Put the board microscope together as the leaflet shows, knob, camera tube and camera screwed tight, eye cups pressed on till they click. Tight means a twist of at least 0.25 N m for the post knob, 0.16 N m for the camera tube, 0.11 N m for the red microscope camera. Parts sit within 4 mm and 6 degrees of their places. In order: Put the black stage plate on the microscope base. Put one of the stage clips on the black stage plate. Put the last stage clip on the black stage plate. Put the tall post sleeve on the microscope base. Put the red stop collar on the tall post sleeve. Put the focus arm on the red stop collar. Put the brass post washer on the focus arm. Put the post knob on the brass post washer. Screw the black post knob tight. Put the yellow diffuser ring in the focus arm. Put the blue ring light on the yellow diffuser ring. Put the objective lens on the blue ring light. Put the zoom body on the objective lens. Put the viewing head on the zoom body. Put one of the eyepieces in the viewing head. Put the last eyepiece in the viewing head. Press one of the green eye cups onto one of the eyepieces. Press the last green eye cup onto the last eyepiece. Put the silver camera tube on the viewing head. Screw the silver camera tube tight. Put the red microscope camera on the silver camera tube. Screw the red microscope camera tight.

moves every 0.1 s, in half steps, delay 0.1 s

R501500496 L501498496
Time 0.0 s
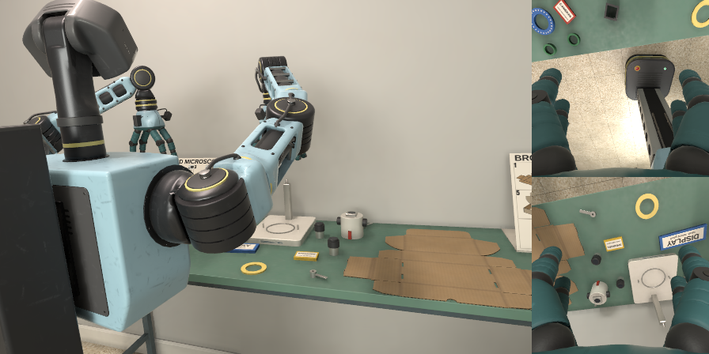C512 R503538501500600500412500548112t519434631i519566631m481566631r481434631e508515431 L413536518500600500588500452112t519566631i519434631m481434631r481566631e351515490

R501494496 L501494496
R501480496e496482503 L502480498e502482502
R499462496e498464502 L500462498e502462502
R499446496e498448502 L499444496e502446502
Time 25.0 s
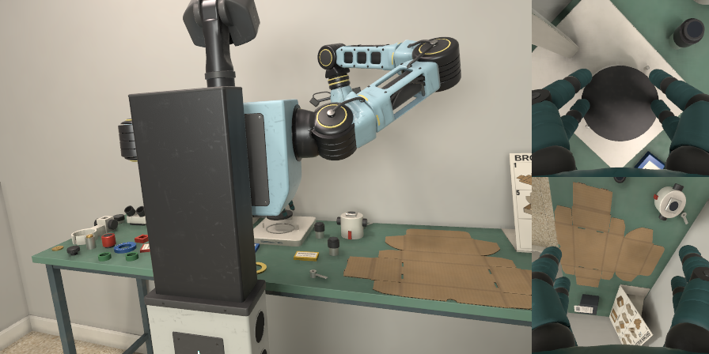C512 R556530520517598498512500599112t519434631i519566631m481566631r481434631e591489461 L506598573540590518543499410055t519536631i519464631m481457631r481543631e412525546

L498502499501500498500
hold
hold
hold
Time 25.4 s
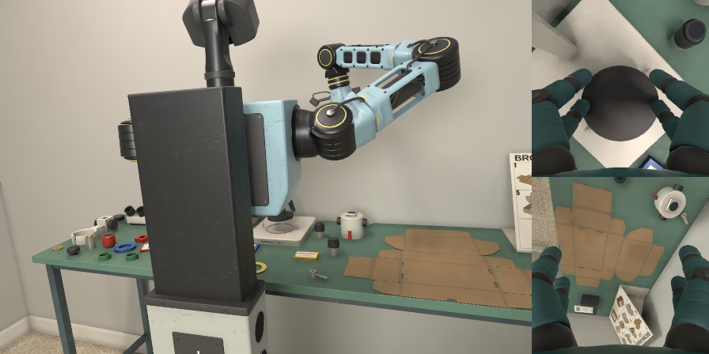C512 R556530520517598498512500599112t519434631i519566631m481566631r481434631e591489461 L506598573541589519543499410055t519536631i519464631m481457631r481543631e412526546

L497518503
L495536506
L495546504e512520498
L496542501e512516498
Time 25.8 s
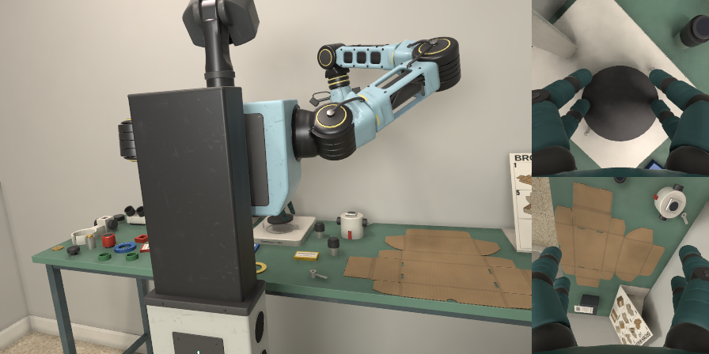C512 R556530520517598498512500599112t519434631i519566631m481566631r481434631e591489461 L506602574541589519543499410055t519536631i519464631m481457631r481543631e412528546

L498534501
L499528498
L498518499
hold
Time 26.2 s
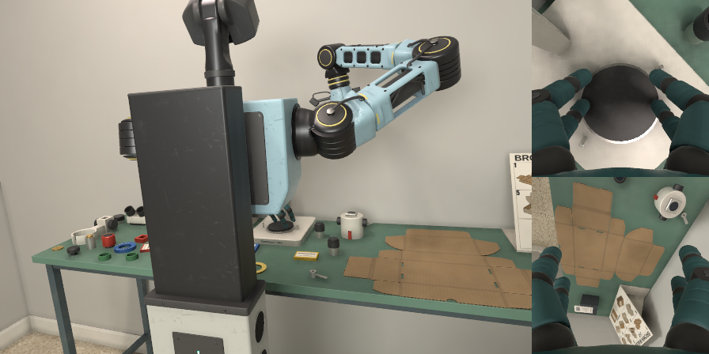C512 R556530520517598498512500599112t519434631i519566631m481566631r481434631e591489461 L506609574541589519543499410055t519536631i519464631m481457631r481543631e414531546

hold
hold
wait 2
L496500499
hold
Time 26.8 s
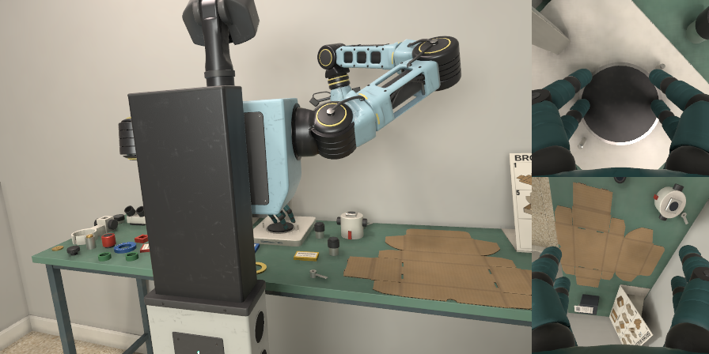C512 R556530520517598498512500599112t519434631i519566631m481566631r481434631e591489461 L505609574541589519543499410055t519536631i519464631m481457631r481543631e414531546

hold
Lr500453487
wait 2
Lt500514500i500486500m500535494r500465494
Lt500522500i500478500m500526500r500473500
Li500480500m500524501r500475501
Lm500521502r500478502
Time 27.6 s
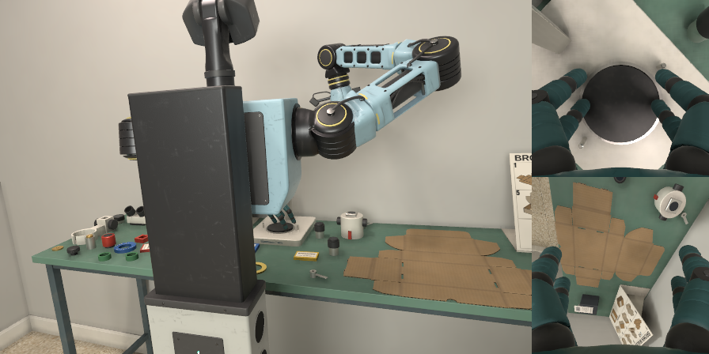C512 R556530520517598498512500599112t519434631i519566631m481566631r481434631e591489461 L505609574541589519543500410076t519547632i519455631m481458632r481543632e414531546

Lm500517501r500481501
Lm500514501r500484501
Lm500511500r500487500
Lm500508500r500490500
Lm500505500r500493500
Lm500501500r500496499
L494494495m500498499r500499499
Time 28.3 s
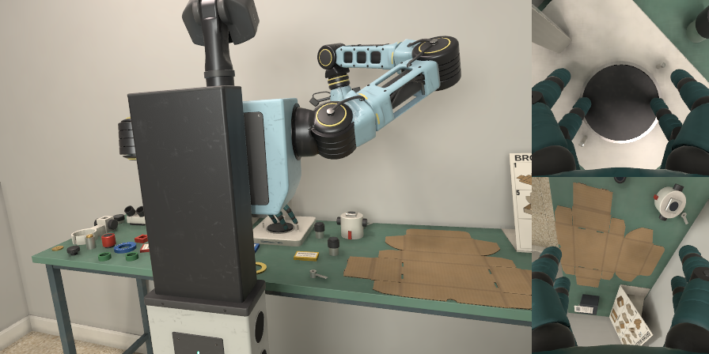C512 R556530520517598498512500599112t519434631i519566631m481566631r481434631e591489461 L505609574541589519543500410099t519558631i519443631m481458634r481543635e414531546

L486476494m500495499r500501499
L478460490m500493498r500504499
L476450488m500489498r500511498
L480458489m500489498r500513498
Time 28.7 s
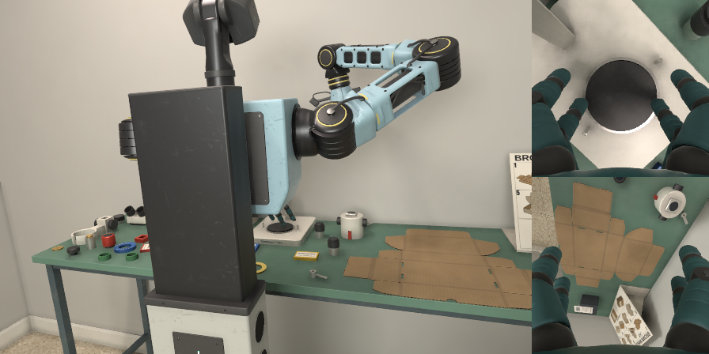C512 R556530520517598498512500599112t519434631i519566631m481566631r481434631e591489461 L503605573541589519543500410099t519558631i519443631m481453633r481544633e411529546

L489474493m500491498r500511498
hold
Lr500504499
hold
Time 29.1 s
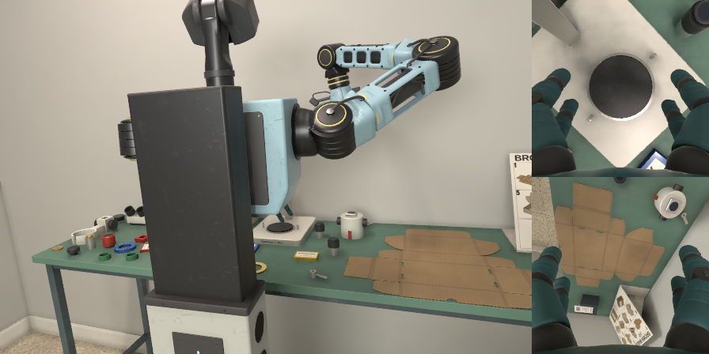C512 R556530520517598498512500599112t519434631i519566631m481566631r481434631e591489461 L501600572541589519543499410099t519558631i519443631m481444631r481556632e407527545

hold
R488518487499506498500t500503501i500495502m500495502r500505502 L488478493501502502500
R476540476497512497500t500510503i500485504m500485504r500515504 L474456491501504504500e479472498
R464566463494518493500t500505500i500495500m500496500r500504500 L446442487500514515500e461456495
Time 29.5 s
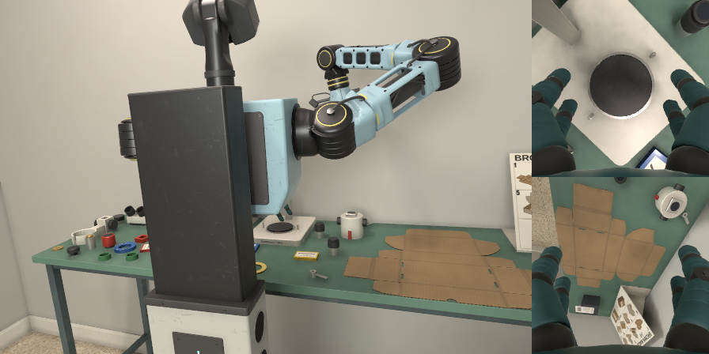C512 R555532519518598497513500599112t519435632i519564632m481564632r481436632e591489461 L500599572541589519542500409099t519558631i519443631m481443631r481557631e407527545

R455584455493522492500t500508499i500493499m500493499r500507499 L418440483499524525500e451450490
R450594450493526492500t500507498i500495497m500495497r500505497 L396446481497532532500e445458485
R447598447493526492500t500509499i500493498m500493498r500507498 L387450479496536537500e444462481
R446598445493526492500t500510500i500491499m500491499r500509499 L385456480494540537500e450464479
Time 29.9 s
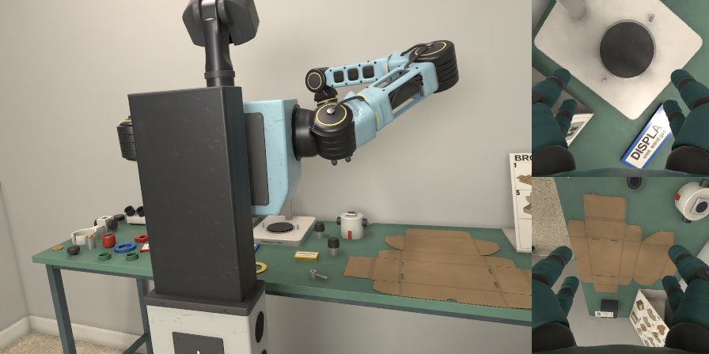C512 R547547512523597491527503596092t519446631i519554632m481555632r481445632e591491464 L486589569530594514529505404099t519558631i519443631m481443631r481557631e398519544

R448600445493526490500t500505501i500494501m500494501r500506501 L385458480493542538500
R450598446495528489500t500513500i500480500m500480500r500520500 L388458481490540536500
R450598446495528489500t500508500i500491500m500491500r500509500 L392460482489538534500
R448598447495526489500t500509499i500490499m500490499r500510499e458514577 L409466483490532528500
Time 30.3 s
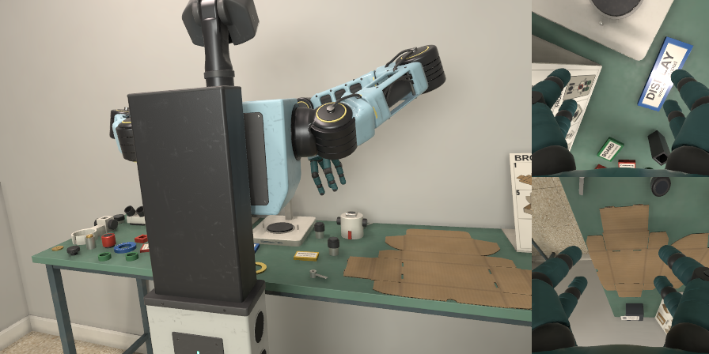C512 R538565502528595483543504590069t519457632i519542632m481542632r481458632e587491473 L465581565512599505503505400099t519558631i519443631m481443631r481557631e388513539

R448600447495526489500i500495499m500495499r500505499e448520584 L431474487492526521500
R448600447497526489500t500512498i500482497m500482497r500518497 L460484493494514514500
R451600448497524489500t500509500i500491500m500491500r500509500 L482494495
R458600450497522490500i500496500m500496500r500504500
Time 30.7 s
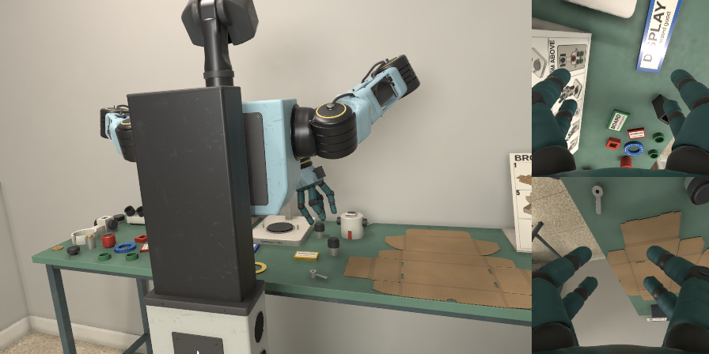C512 R529583493532591475557502582047t519467630i519530630m481530630r481470630e578495488 L454577564501600500489500401099t519558631i519443631m481443631r481557631e383511536

R467598453498520492500t500507500i500491499m500491499r500509499
R483584463500514494500t500504501i500497501m500497501r500503501
R496564474t500504499i500494499m500494499r500506499
R502536487t500513497i500482495m500482495r500518495
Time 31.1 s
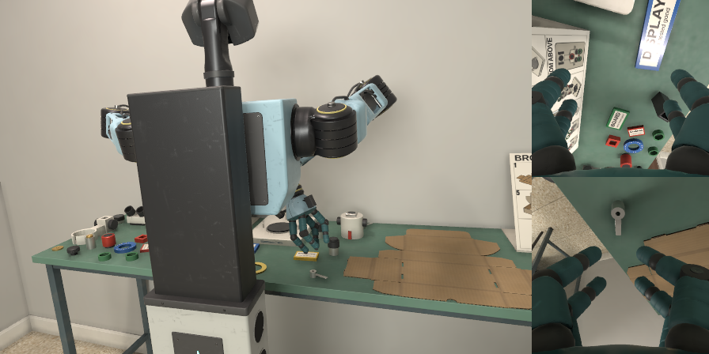C512 R524599485535589469566500575033t519474631i519523630m481524630r481476630e568505501 L453577564500600500489500401099t519558631i519443631m481443631r481557631e383511536

Rt500501500i500501500m500501500r500499500
Ri500504501m500504501r500496501
R502500499
hold
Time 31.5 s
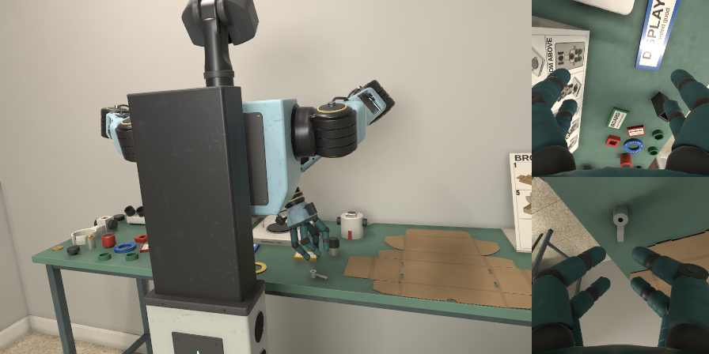C512 R524603484534589470566500575028t519477631i519521630m481521630r481479630e567509502 L453577563500600500489500401099t519558631i519443631m481443631r481557631e383511536

hold
hold
L501498498
L503498497
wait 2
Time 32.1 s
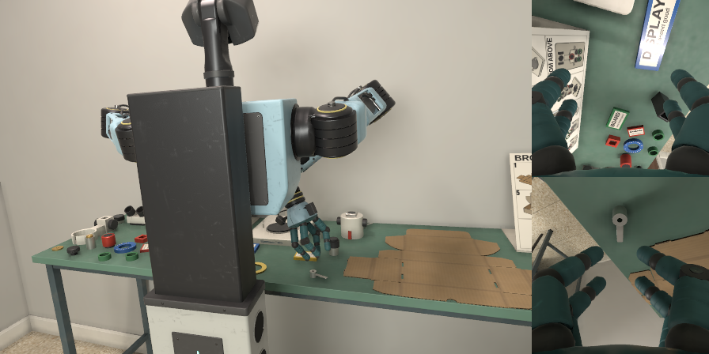C512 R525603484534589470566500575032t519476631i519524631m481524631r481476631e567508502 L454577563500600500489500401099t519558631i519443631m481443631r481557631e383511536

hold
R502518499
R500538500
R499554498
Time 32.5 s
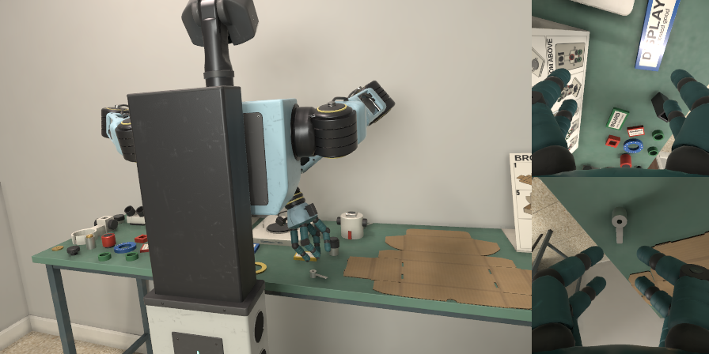C512 R525604484534589470566500575032t519476631i519524631m481524631r481476631e567509502 L454577563500600500489500401099t519558631i519443631m481443631r481557631e383511536

R499558498
R501552498e499548504
R501540498e508544500
R501524498
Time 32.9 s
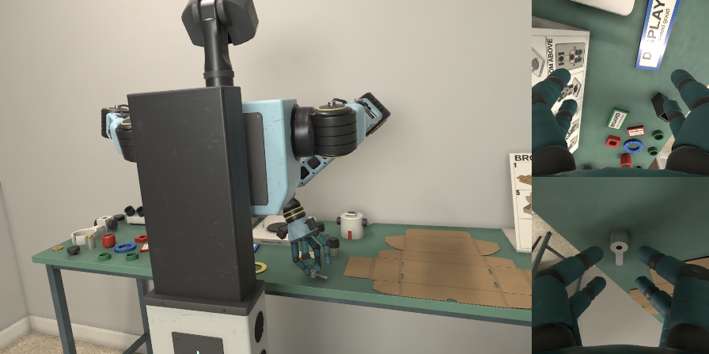C512 R525614485534589470566500575032t519476631i519524631m481524631r481476631e565516504 L454577563500600500489500401099t519558631i519443631m481443631r481557631e383511536

hold
hold
hold
Rt500505500i500496500m500496500r500504500
hold
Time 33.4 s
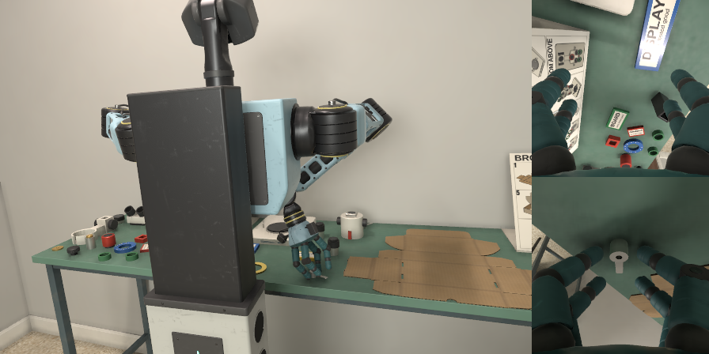C512 R525616485534589470566500575032t519476631i519524631m481524631r481476631e566520504 L454577563500600500489500401099t519558631i519443631m481443631r481557631e383511536

Rt500505500i500496500m500496500r500504500
Rt500505500i500496500m500496500r500504500
Rt500505500i500496500m500496500r500504500
Rt500505500i500496500m500496500r500504500
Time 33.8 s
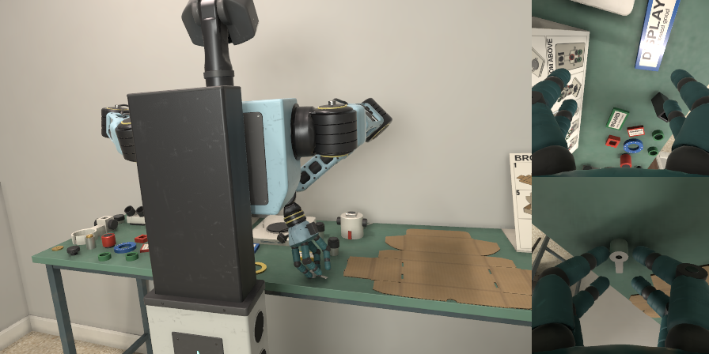C512 R525616485534589470566500575021t519482631i519519631m481520631r481480631e566520504 L454577563500600500489500401099t519558631i519443631m481443631r481557631e383511536

Rt500505500i500496500m500496500r500504500
Rt500505500i500496500m500496500r500504500
Rt500501500i500501500m500496500r500504500
Rt500499499m500496500r500504500
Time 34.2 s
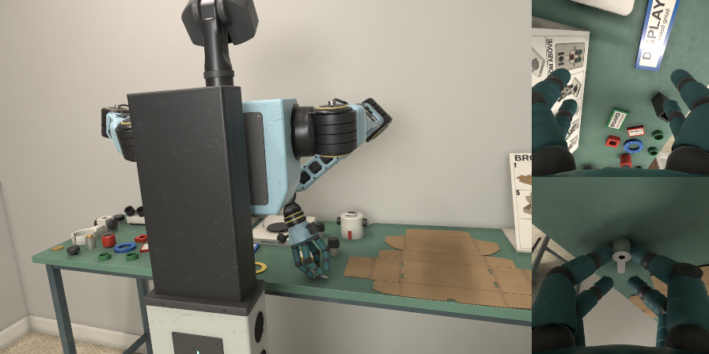C512 R525616485534589470566500575014t519487632i519517631m481515631r481485631e566520504 L454577563500600500489500401099t519558631i519443631m481443631r481557631e383511536

Rm500496501r500504501
Rm500496501r500504501
Rm500496500r500504500
Rt500499501m500494500r500506500
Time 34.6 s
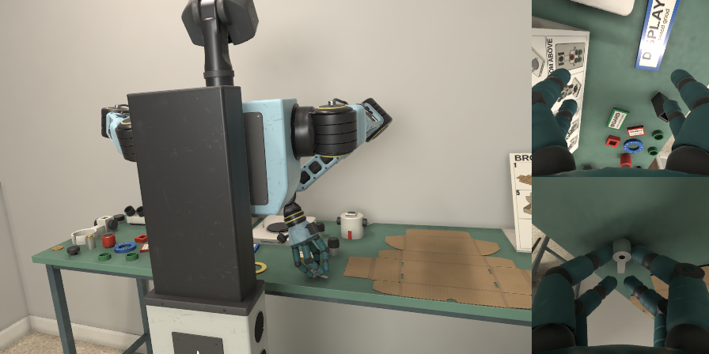C512 R525616485534589470566500575016t519485631i519518631m481511631r481489631e566520504 L454577563500600500489500401099t519558631i519443631m481443631r481557631e383511536

R499498498m500494500r500506500
R499488498t500501500i500498500m500497499r500503499
R499474498t500506498i500490497m500492496r500508496
R501460498t500506499i500496500m500497499r500503499
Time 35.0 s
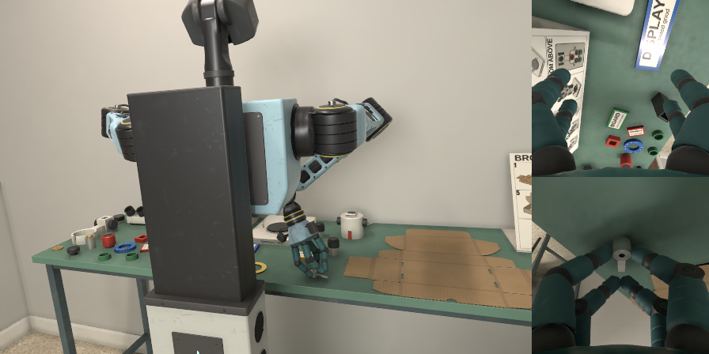C512 R525615485534589470566500575016t519485631i519517631m481507632r481493632e566520504 L454577563500600500489500401099t519558631i519443631m481443631r481557631e383511536

R501454498t500501500i500501500m500498499r500502499
R499454498t500502499i500497499m500492497r500508497
R501460498t500506497i500489496m500485493r500515493
R499474498500502500500t500503501i500497501m500498500r500502500
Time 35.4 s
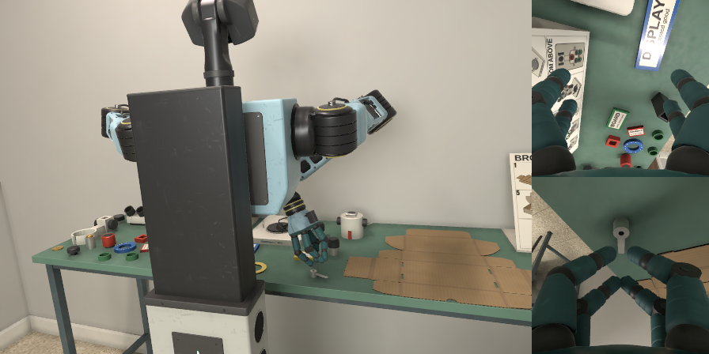C512 R525607485534589470566500575008t519489630i519513630m481506631r481494631e568515502 L454577563500600500489500401099t519558631i519443631m481443631r481557631e383511536

Ri500499502m500498500r500502500
Rt500500502i500501503
Rt500504500i500498501
Rt500504500i500496500
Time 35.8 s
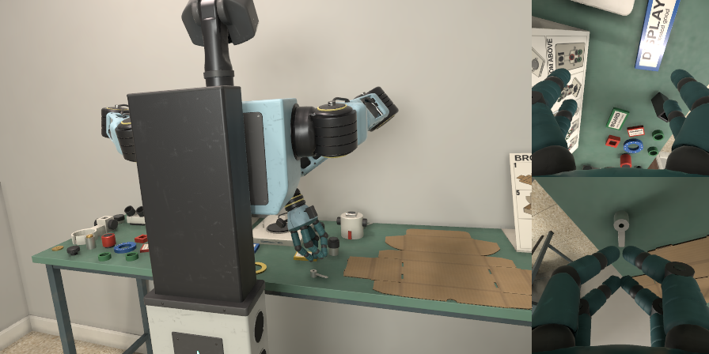C512 R525605484534589470567500574001t519492631i519510631m481507632r481493632e569513501 L454577563500600500489500401099t519558631i519443631m481443631r481557631e383511536

Rt500494500i500504500m500506499r500494499
R502498499
R502494499t500495500i500503500m500504499r500496499
R502490501t500489500i500510500m500511500r500489500
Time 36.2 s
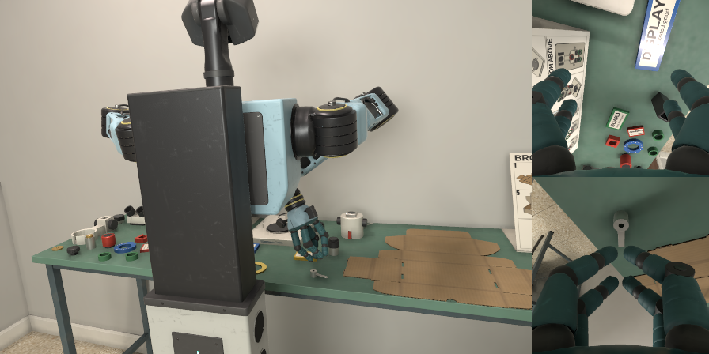C512 R525605485534589470567500574007t519489631i519512631m481511631r481489631e569513501 L454577563500600500489500401099t519558631i519443631m481443631r481557631e383511536

R501488502t500494500i500505500m500506500r500494500
R501490502500498500500t500489500i500511500m500512500r500488500
R500492500t500493500
hold
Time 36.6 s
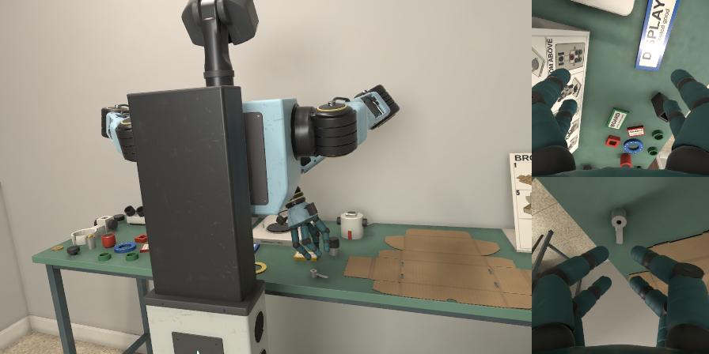C512 R525603485534589470566500575024t519479631i519520631m481520631r481480631e570512501 L454577563500600500489500401099t519558631i519443631m481443631r481557631e383511536

hold
R501500498
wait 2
R501518496
R501538496
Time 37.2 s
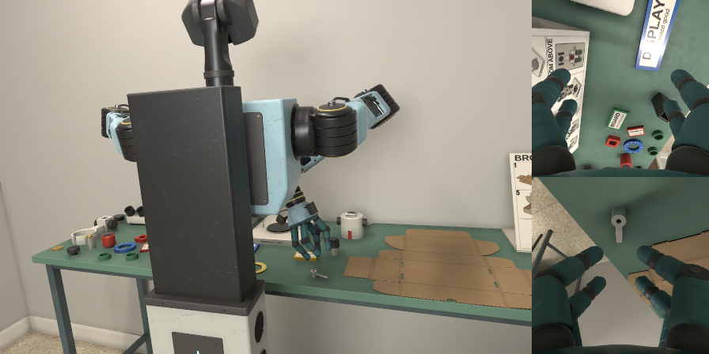C512 R525603485534589470566500575032t519476631i519524631m481524631r481476631e570511501 L454577563500600500489500401099t519558631i519443631m481443631r481557631e383511536

R501554496
R501558498500500500500
R501550498
R499540498
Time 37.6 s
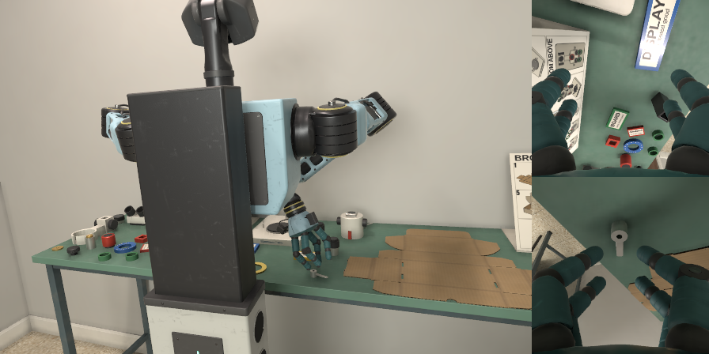C512 R525611485534589470566500575032t519476631i519524631m481524631r481476631e568517503 L454577563500600500489500401099t519558631i519443631m481443631r481557631e383511536

R499524496
hold
hold
hold
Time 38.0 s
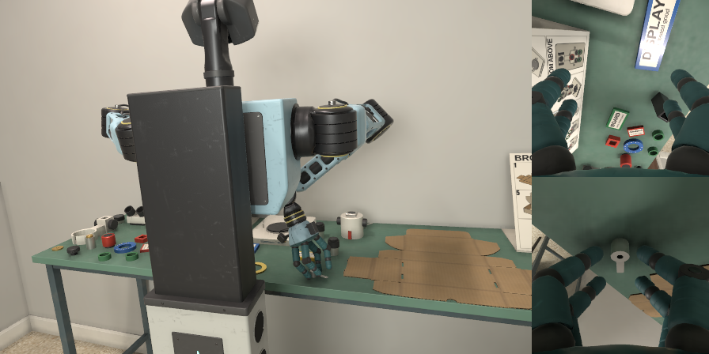C512 R525616485534589470566500575032t519476631i519524631m481524631r481476631e567521503 L454577563500600500489500401099t519558631i519443631m481443631r481557631e383511536

hold
Rt500505500i500494500m500495500r500505500
hold
Rt500505500m500495500r500505500
Rt500505500i500494500m500495500r500505500
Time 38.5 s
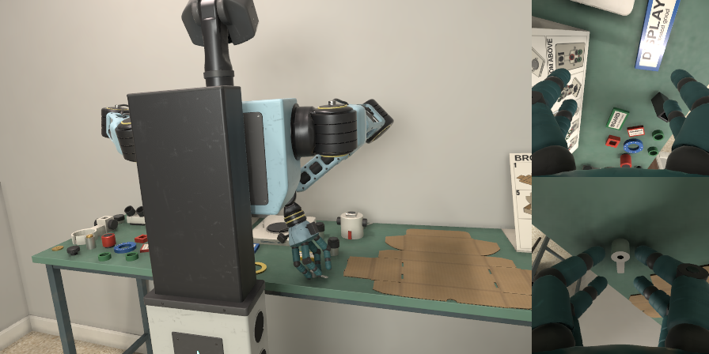C512 R525616485534589470566500575026t519479631i519521631m481522631r481478631e567521503 L454577563500600500489500401099t519558631i519443631m481443631r481557631e383511536

Rt500505500i500494500m500495500r500505500
Rt500505500i500494500m500495500r500505500
Rt500505500i500494500m500495500r500505500
Rt500501500i500499500m500495500r500505500
